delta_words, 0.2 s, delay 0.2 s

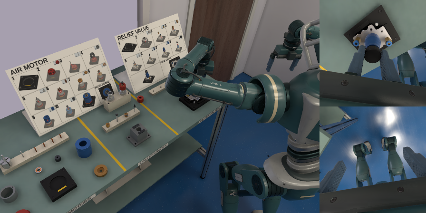R 623 738 1052, 0 100 0, 99 0 11, 110. L 226 805 999, 0 100 0, 99 0 -11, 29. Base. Camera 920, 4 70 72, 100 -5 0

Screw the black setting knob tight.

R right 0 L tipaway 0 open 15 B500500500
